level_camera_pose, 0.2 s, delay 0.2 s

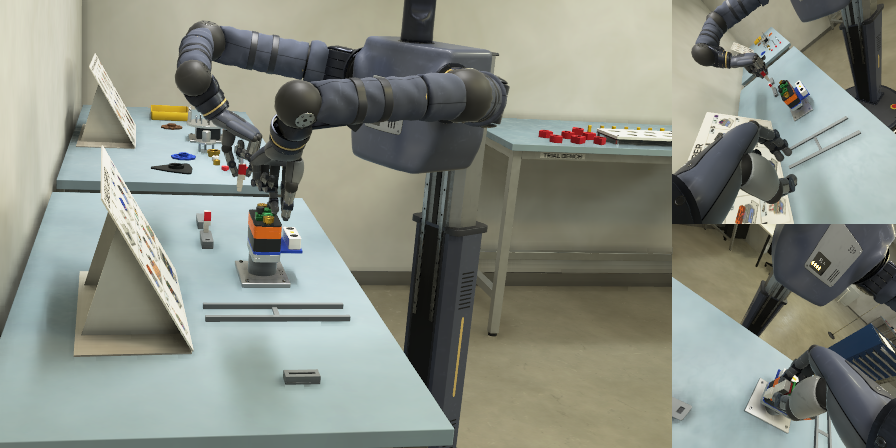R -168 435 1949, 2 100 1, 98 -2 17, 3, tips 15 35 124, 16 60 125, 7 45 62, -10 43 56, -22 42 51. L -59 403 1537, 0 100 0, 30 0 -96, 26, tips 14 -26 124, 24 -67 125, 6 -67 125, -10 -40 66, -22 -39 60. Base. Camera 1490, 2 27 96, 100 -8 0
R458609737502600501598498517003t500500500i500500500m500500500r500500500l500500500 L485601634500600500530500404026t500500500i500500500m500500500r500500500l500500500 B500500500

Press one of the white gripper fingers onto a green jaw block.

R470610722504600500599496516000t501515495i502486495l501499501
